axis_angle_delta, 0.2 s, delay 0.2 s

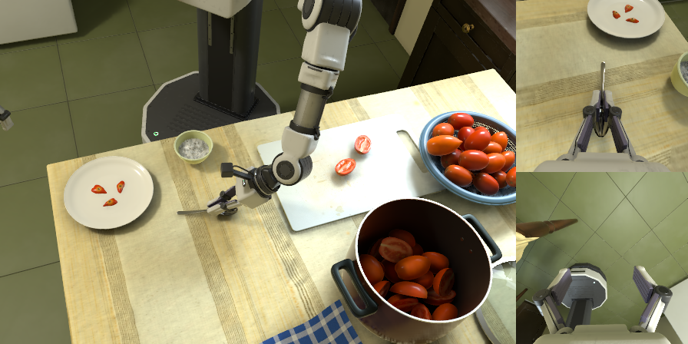R 679 -248 27, 0 0 -100, 0 -100 0, 96. L 642 356 26, 36 -62 -69, -87 -50 0, 4. Camera 1168 637 1001, -55 -20 -81, -43 90 7

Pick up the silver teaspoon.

right position: 0.0 0.0 0.0; rotation: 0.37 -0.93 0.05 0.1
left position: 0.1 0.0 -0.2; rotation: 0.68 0.73 0.11 0.1; gripper: 0.0
